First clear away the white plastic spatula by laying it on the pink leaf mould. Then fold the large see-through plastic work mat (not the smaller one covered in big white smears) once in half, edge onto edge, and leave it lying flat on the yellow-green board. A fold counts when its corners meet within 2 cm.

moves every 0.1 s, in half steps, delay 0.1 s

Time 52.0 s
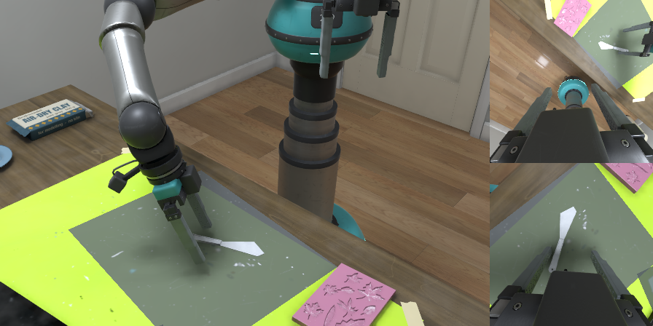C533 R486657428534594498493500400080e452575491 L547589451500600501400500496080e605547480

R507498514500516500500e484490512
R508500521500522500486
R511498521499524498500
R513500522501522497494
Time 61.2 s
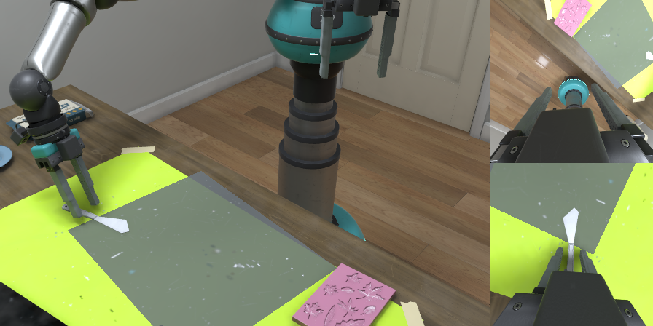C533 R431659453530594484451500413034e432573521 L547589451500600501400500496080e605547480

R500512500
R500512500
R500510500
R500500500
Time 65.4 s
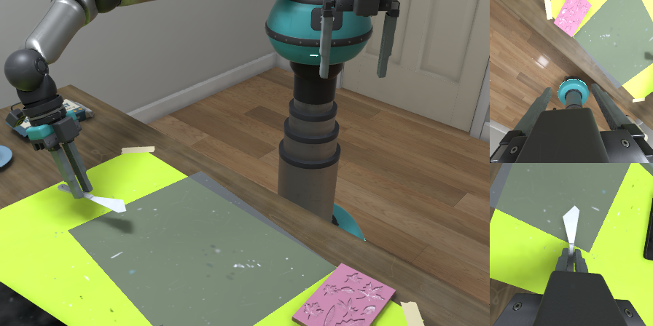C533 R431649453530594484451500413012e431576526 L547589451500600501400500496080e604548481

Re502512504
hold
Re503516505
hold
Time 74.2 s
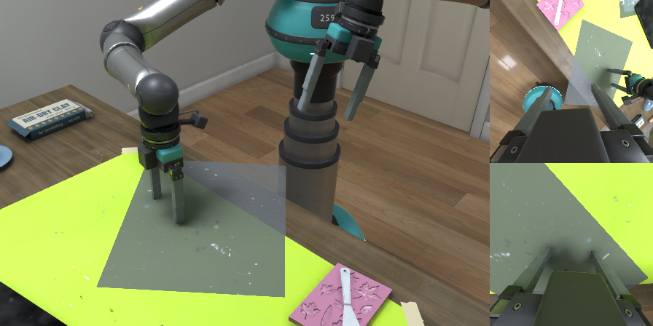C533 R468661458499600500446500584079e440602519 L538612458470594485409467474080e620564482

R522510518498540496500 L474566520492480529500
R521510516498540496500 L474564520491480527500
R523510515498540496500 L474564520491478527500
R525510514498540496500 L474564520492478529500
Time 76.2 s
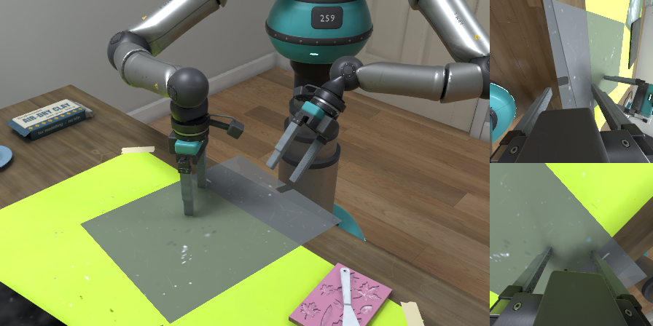C533 R480661465500600501521499598079e443608521 L523656476448574458442433454077e621609494

L484512486
L488508488
L493504495
hold
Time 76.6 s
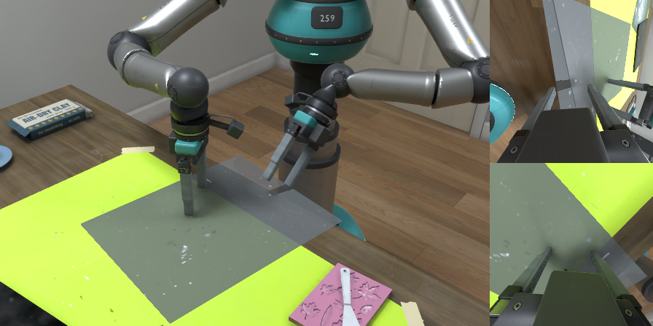C533 R480661465500600501521499598079e443608521 L520660473450576458442435452064e616610493

L499500498
L499500498500500500460
L500500500500500500460
L500500500500500500460
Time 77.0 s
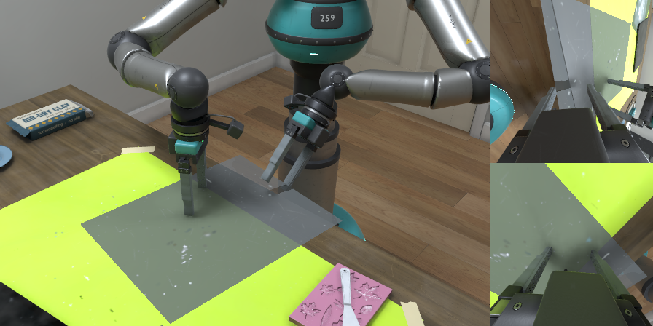C533 R480661465500600501521499598079e443608521 L519660473450576458442434452057e616610493

L500500500500500500460
L500500500500500500460
L500500500500500500465
hold
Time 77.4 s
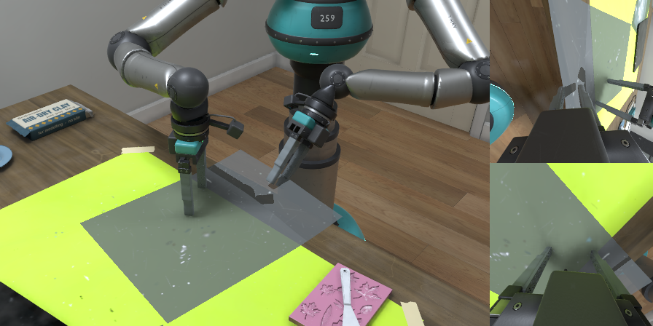C533 R480661465500600501521499598079e443608521 L520659473450576458442434452021e616610493

hold
hold
hold
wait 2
R499498503
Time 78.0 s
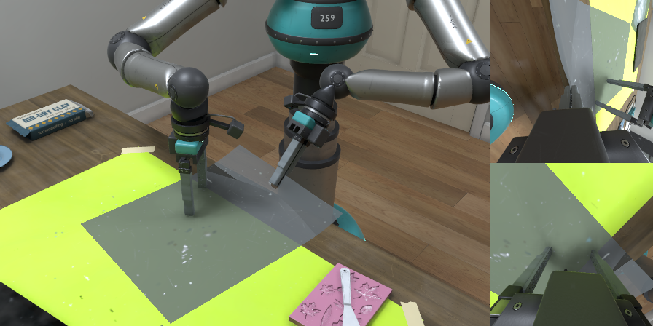C533 R480661465500600501521499598079e443608521 L519659473450575457442434452001e616610493

R494484505
R470472517496504496500 L499492498
R449470532494506492500 L499482498
R440480537494506492500 L497478499
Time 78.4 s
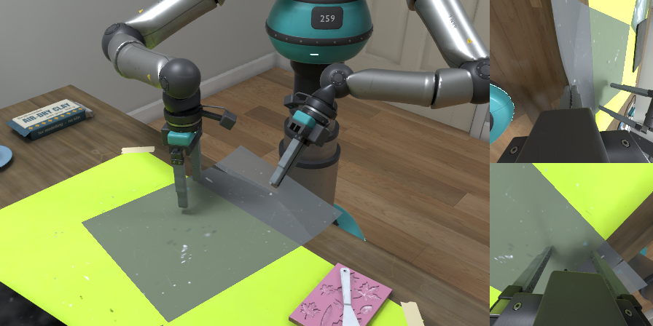C533 R476657468502600499523500597079e440604524 L520658473450575458442434452001e616610493

R444488535494506492500 L497478499
R444492532496504491500e459360543 L496476497
R453492528496502493500e474328515 L496470497
R461494521496502496500 L496466496
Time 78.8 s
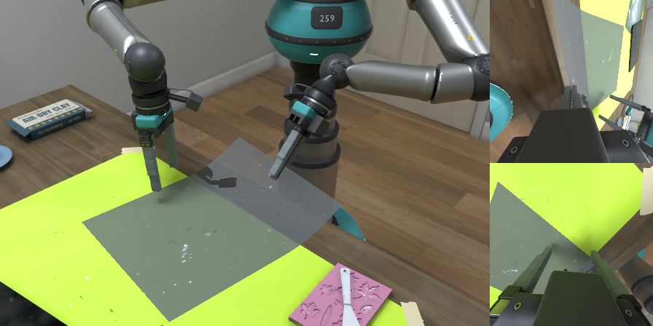C533 R463655476509600495527502596079e429581536 L519653472450575457442434452001e616608491

R461494521496504496500 L493464495
R458494523496506493500 L490462494
R447492529496506491500 L489450492
R427492541493506490500 L486428485501498502500e484454472
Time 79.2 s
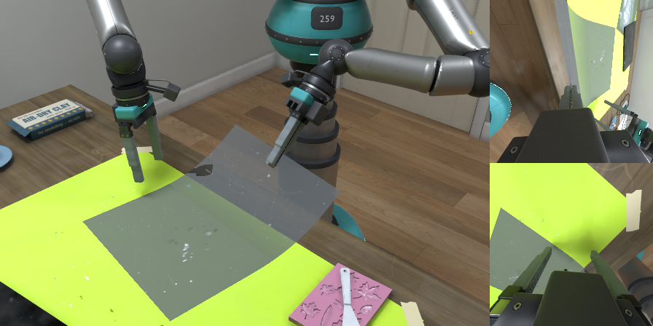C533 R455654481514599493530503595079e430554536 L517644471450576458442434452001e614604488

R419492547491510487500 L481414485
R427494543490514480500 L478410487500498500500
R453498530488516477500 L474410488
R480504514488518475500 L471410490500496500500
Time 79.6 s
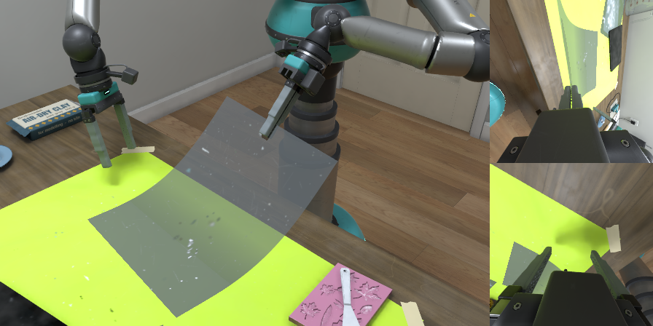C533 R438652491527595482541506591079e432547548 L512623468450575457443434451001e607590480

R499506503487518473500 L466412495498496501500
R504506498486520471500 L462414499496496502500
R504504496484520472500e494540532 L459416503497494504500
R504504496484520472500e495544536 L457416503497494504500
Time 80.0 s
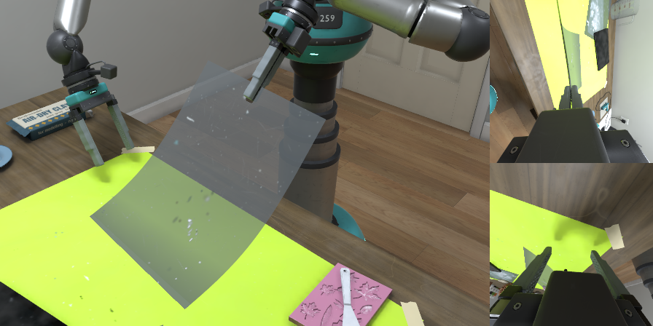C533 R438653491540586468554505584079e431552553 L505606467451574455445433450001e598581477

R505504497486518471500e496544529 L455416504497496504500
R504504498487518473500e499544530 L457416503497496504500
R504502498489514479500 L457414503496494502500
R502502499493510486500 L456416506496494502500
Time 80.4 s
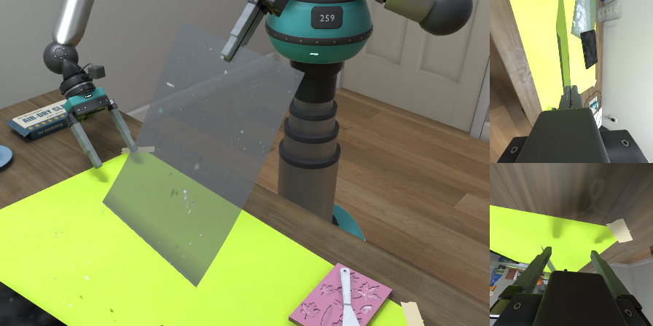C533 R440654489551572453566502575079e430562560 L495587468451572452449431449001e586569475

R500502500496506491500 L455432495497496504500
R500500500 L454458480
L455484469
L460504464496500502500
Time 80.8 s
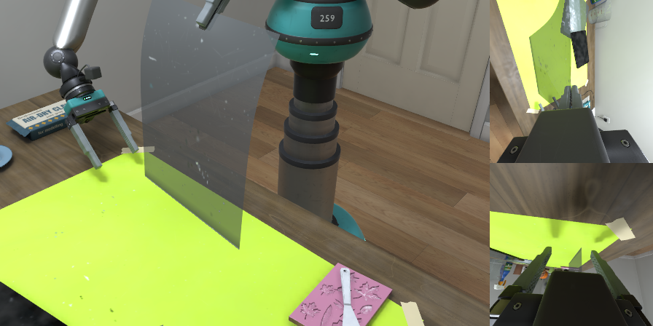C533 R440654489553568449569500573079e430566563 L485575466451571450451430448001e575559478

L463520462496500504500
L463530461496500506500
L463540462494500505500
L463546465492500506500
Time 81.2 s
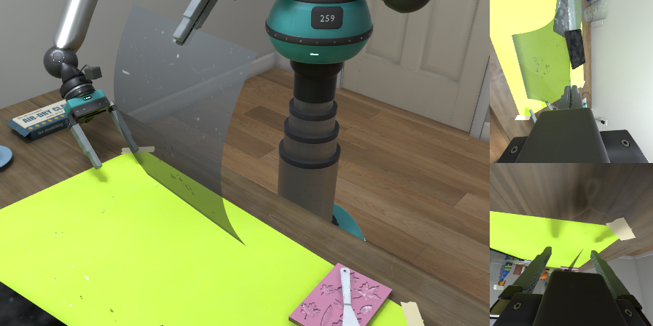C533 R440654489553568450569500573079e430566563 L477580457450569448453427450001e570561479

L465550466491500509500
L469554469492500511500
L470558470492500511500
L472562471491500509500
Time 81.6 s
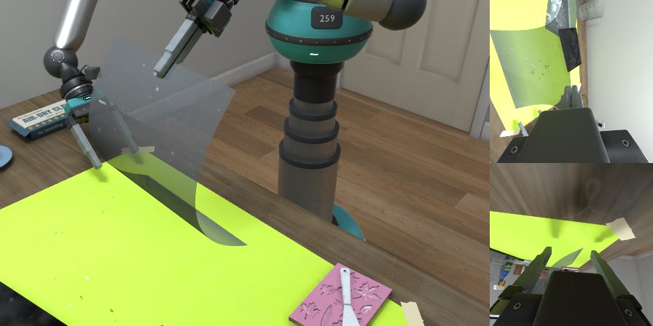C533 R440654489553568450569500573079e430566563 L470591450446562444457422455001e568568479

L473566473491500509500e494552505
L474566475491500509500e493554508
L474564475491500509500
L475562477491500509500
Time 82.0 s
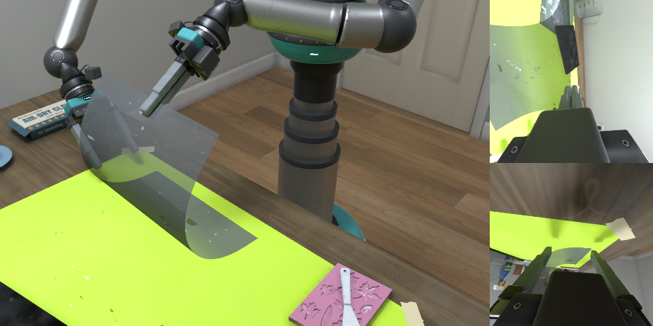C533 R440654489553568450569500573079e430566563 L464606443442555439462416460001e566579480

L479554479493500508500
L486538485496500504500
L491522491497500504500
hold
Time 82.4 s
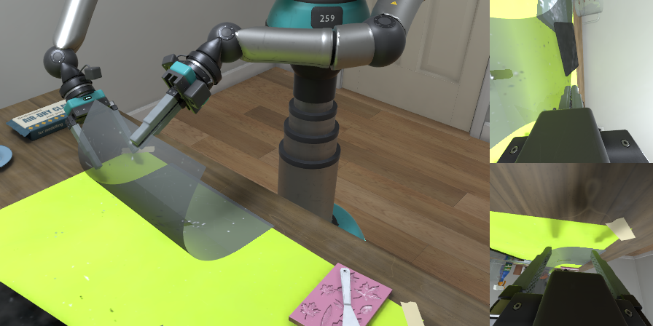C533 R440654489553568450569500573079e430566563 L460616439440549437466413464001e563587483

hold
hold
hold
R509500496e502504508
R521502489e502508508
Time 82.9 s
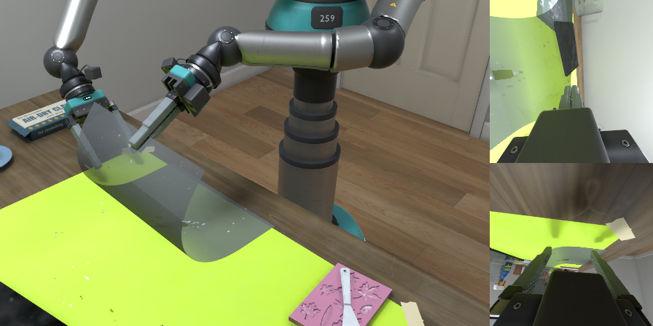C533 R440654489553568450569500573079e430566563 L459617439439549437467413464001e563588483

R535502480501502502500e501510506
R545504473e501510506
R547506472501504502500e499510498
R543510474e496508488
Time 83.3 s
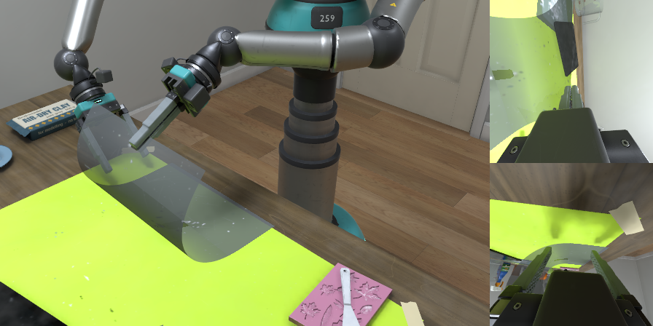C533 R447654485552569450569500572079e430568564 L460617439440549437467413464001e563588483

R532518479e494512483
R519524484e493512477
R508524489e497510481
R503522496e500510487
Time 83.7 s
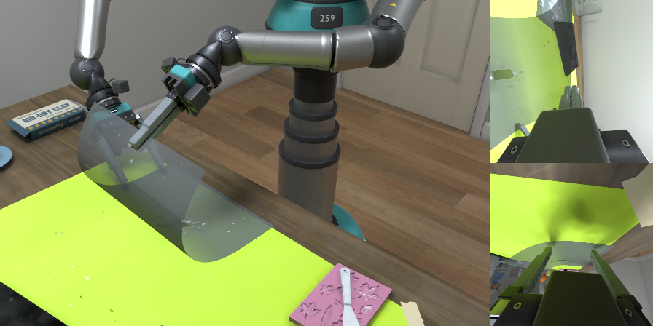C533 R454658481551569449570500571079e429570560 L460617439440549437467413464001e563588483

R500520500e499510489
R499522503e499506494
R498524501502500504500e499506494
hold
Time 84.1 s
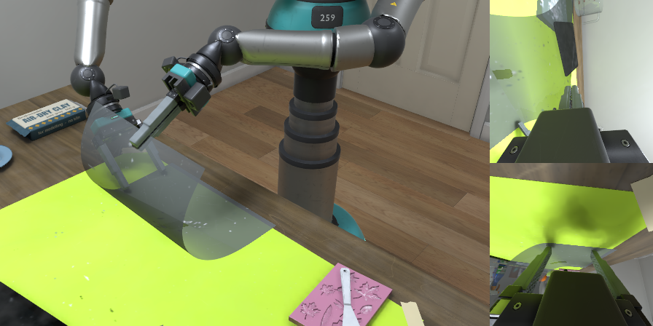C533 R455660480553568449570499571079e429572558 L460617439439549437467413465001e563588483

hold
R494522496
R486522489 L500502500
R477522480 L504512504
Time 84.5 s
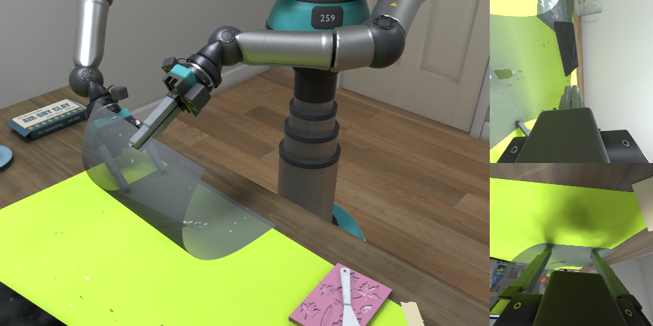C533 R455660480554568450570498572079e429572558 L460617439439549437467413465001e563588483

R469522478 L512524512503500496500
R466520477 L521540525506500495500
R466520477500500509500 L530554534508500494500
R470520479 L532562533507500492500
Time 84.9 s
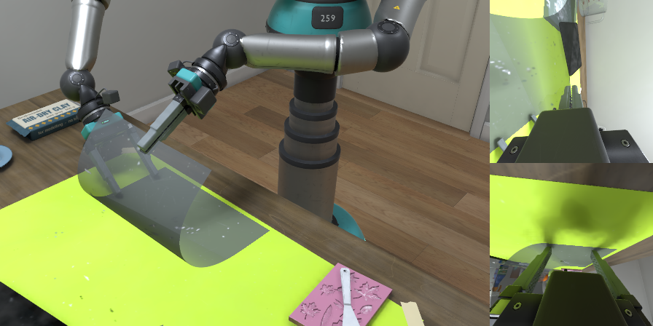C533 R451660475554567450570498572079e428573554 L463621443441551438465414463001e565590483

R475520486 L529566532509500491500
R481520494 L524566530511500490500
R487520497 L521566525511502490500
L520566522511502490500
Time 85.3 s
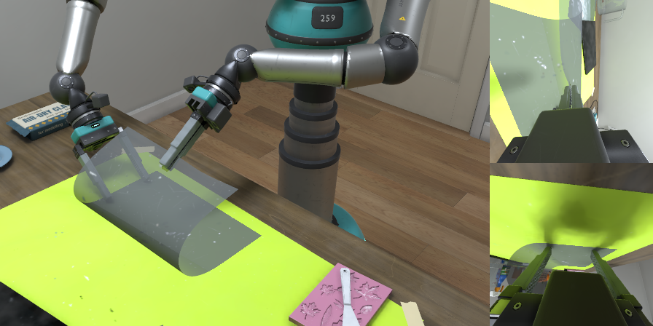C533 R447660472554568450569498572080e428574550 L470635450444558441460419458001e570596483

L516564519511500490500
L512552514507500492500
L509538509506502495500
L504522503
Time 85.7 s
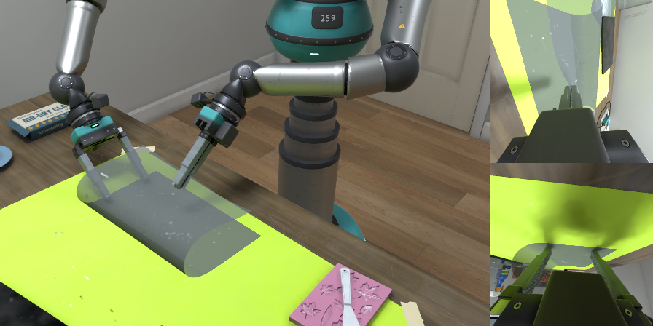C533 R447660472554568450569498572080e428574550 L474648455448565445455424453001e572601485

L500508500
hold
hold
hold
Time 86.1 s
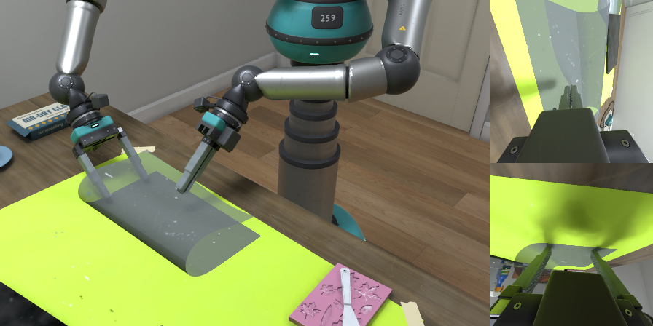C533 R447660472554568450569498572080e428574550 L475650455448567446454426452001e572602485

hold
L496502497
L496504496
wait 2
L497502499
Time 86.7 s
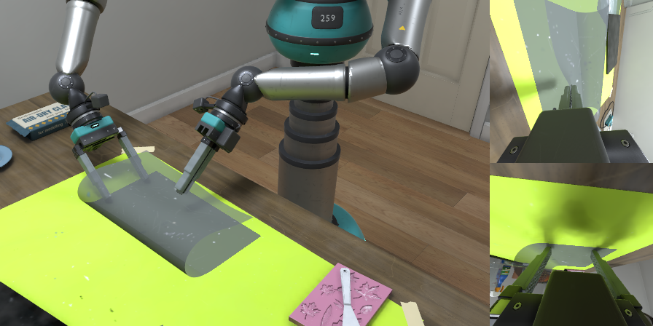C533 R447660472554568450569498572080e428574550 L475651455448567446454425452001e572602485

hold
L496506497501500497500
L493516495503498496500
L491526491506498495500
L488532488507500492500
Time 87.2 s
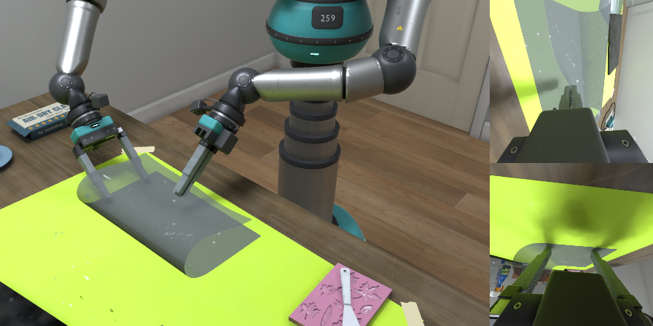C533 R447660472554568450569498572080e428574550 L474653454450568447454427450001e571602485

L488532488505500493500
L492528493504500496500
L496524497503500496500
L497524499
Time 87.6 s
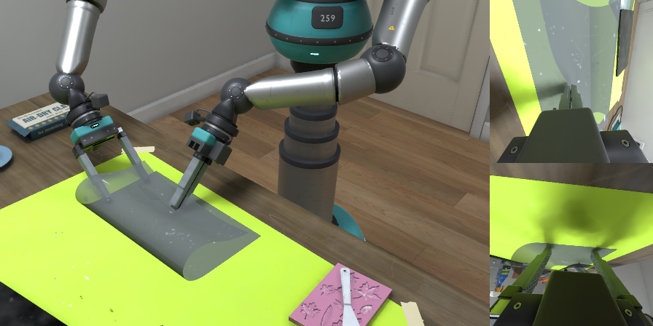C533 R447660472554568450569498572080e428574550 L472658453452572449451430448001e566602487

L497522499
L499526498504500498500
L499530498
hold
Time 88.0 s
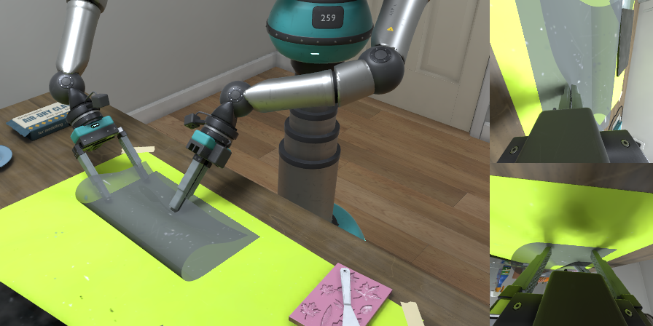C533 R447660472554568450570498572080e428574550 L472659453452571448451430449001e566603488

hold
R488510504
R484498508
R474486520500494509500 L502530499
R465472529498488510500
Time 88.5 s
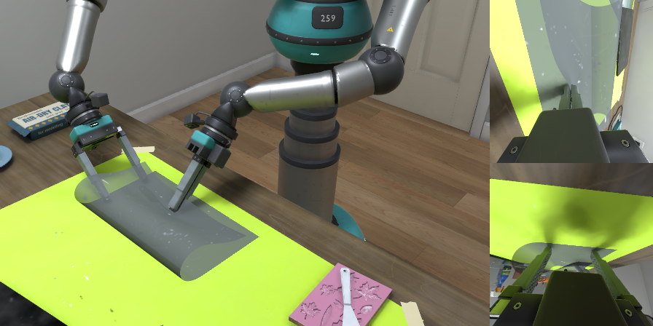C533 R446660473552569450570499572079e428574551 L471659453452571448451429449001e566603488

R459468529498482514500
R461468524500474518500
R468472507501470520500
R477476494502468521500
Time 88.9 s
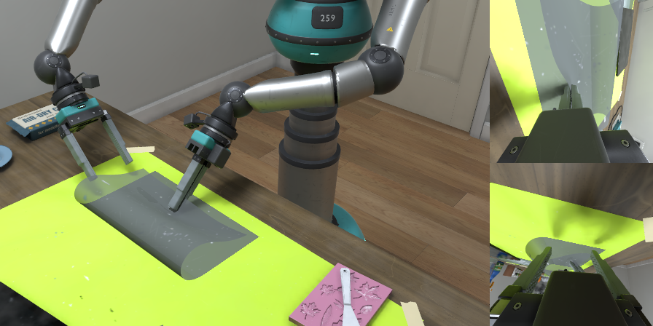C533 R438653479552574457559506581079e429571557 L471659453452571448451429449001e566603488

R483478488500468522500
R483478488499470521500
R481478489501470520500
R480478487501468520500
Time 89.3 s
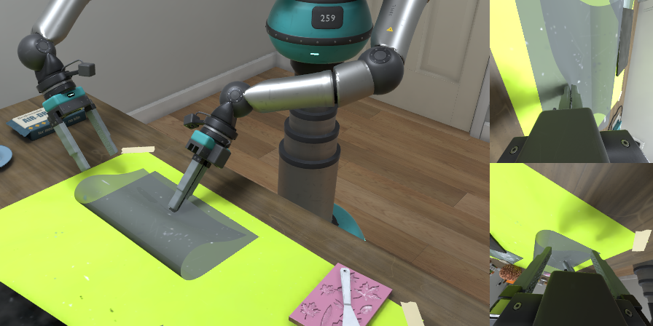C533 R433647477547583470533515593079e428570552 L471659453452571448451429449001e566603488

R482480487501468520500
R484480486502470521500
R488484481500470522500
R493488477499468521500
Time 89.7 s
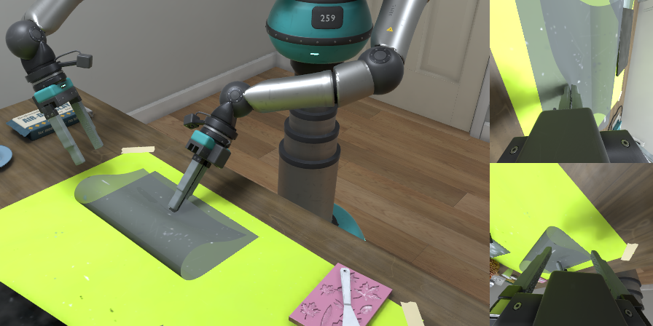C533 R429642475541589479510518598079e428570548 L471659453452571448451429449001e566603488

R500494473501468520500
R506498468501470520500
R511502463499470521500
R513504460499468521500
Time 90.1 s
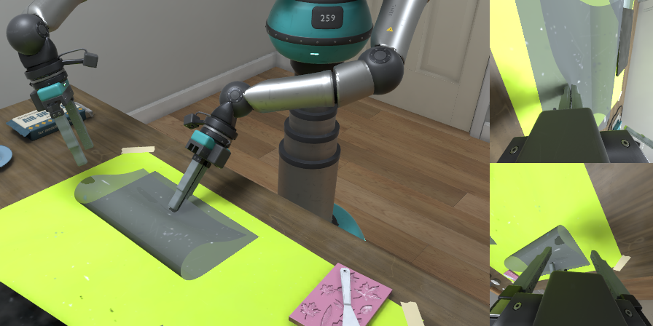C533 R429640470530595488484518597079e428571541 L471659453452571448451429449001e566603488

R514504462502468521500
R513504460501470520500
R513506460499470521500
R513506460499470521500
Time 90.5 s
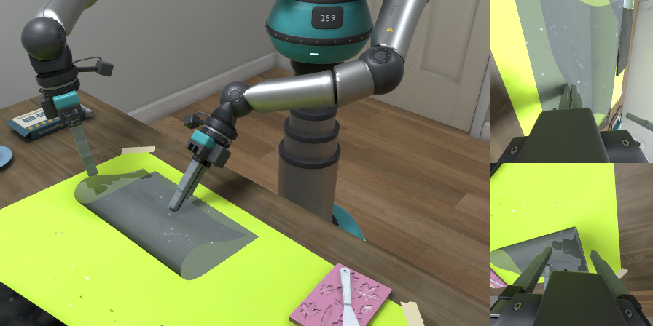C533 R433640462517598493458513590079e429572532 L471659453452571448451429449001e566603488

R515504459499468521500
R513506460501470520500e511500459
R512512461501472520500e513498458
R508522462500474518500
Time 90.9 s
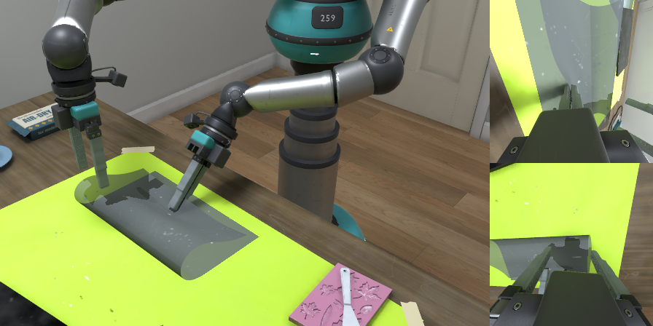C533 R436641453503600495437506577079e431573523 L471659453452571448451429449001e566603488

R500538473
R492552484499496503500
R488556490
R488552490500500500500
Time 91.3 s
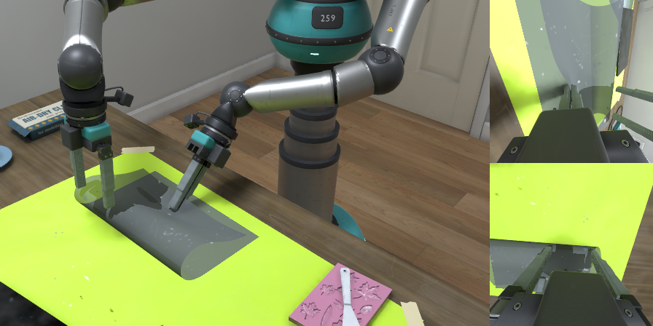C533 R437648447495600495428500569079e434574516 L471659453452571448451429449001e566603488

R491546491
R495544494
R496538496
R499532498
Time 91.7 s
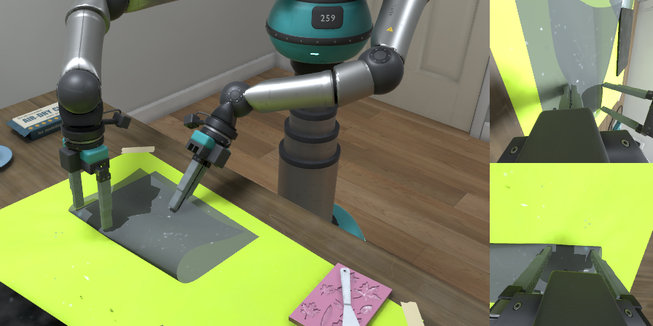C533 R435657446495600494428500569079e436577513 L471659453452571448451429449001e566603488

R500528500
R498526501
R498520501
hold
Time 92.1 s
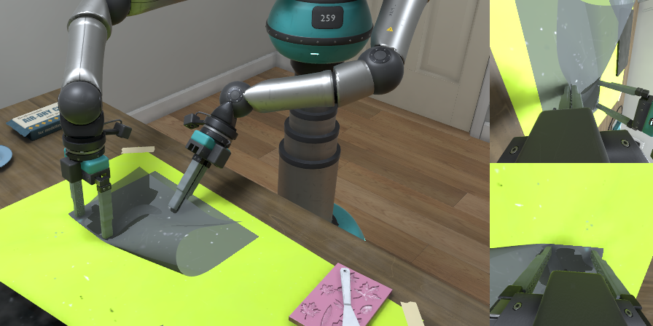C533 R435661445495600494428500570079e437579512 L471659453451570448451429449001e566603488

hold
hold
R499506503
R502490504
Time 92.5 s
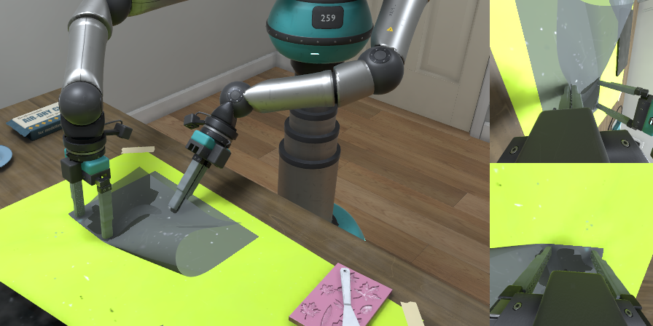C533 R435661445495600495428500569079e437579512 L471659453452571448451429449001e566603488

R504464504
R513444500
R534440479
R556448459e516482465
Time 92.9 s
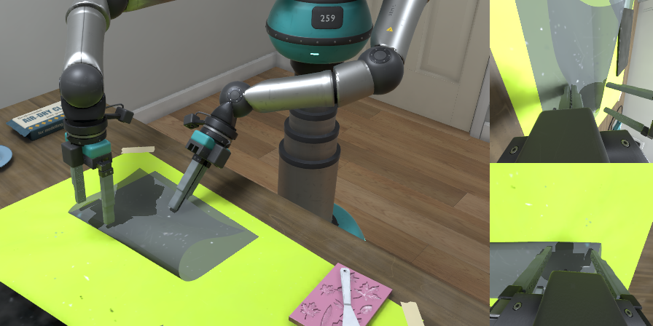C533 R437652445495600494428500569079e435577514 L471659453452571448451429449001e566603488

R570458447e527482446
R573466441
R576474438
R576482433501500497500
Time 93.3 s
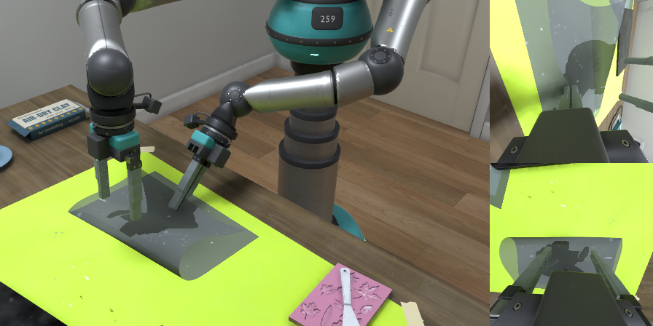C533 R453643434495600494428500569079e441573504 L471659453452571448451429449001e566603488

R575492431
R570504434
R550524448
R525542465
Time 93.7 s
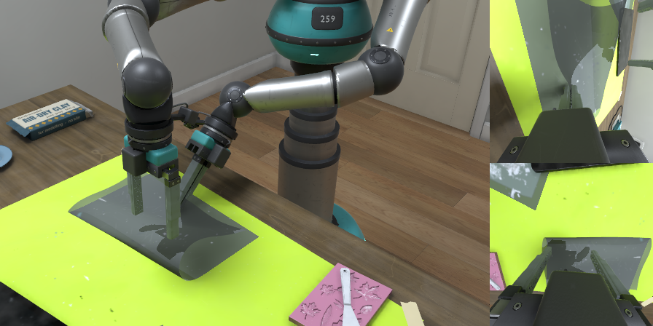C533 R469641420495600495428500569079e454574489 L471659453452571448451429449001e566603488

R503550479
R492552484
R488550488
R488546490
